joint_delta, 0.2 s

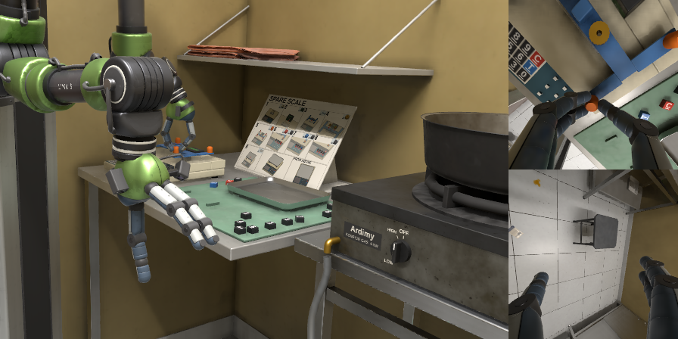R joints 35 -22 118 0 -100 0, 335 -398 148, 48 -34 -81, 66 -47 59, 126, tips 0 -75 146, 12 74 147, -12 74 147. L joints 93 -2 96 35 -94 90, 112 587 113, -8 0 -100, 100 1 -8, 9, tips 0 14 144, 12 -12 146, -12 -13 147. Torso joints 843. Base. Camera 498 -1076 423, -8 97 -21, 99 9 5

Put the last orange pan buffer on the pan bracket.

Rt500500500i500500500m500500500 L499503483500512492491t500494498i500502499m500508497 B500500500
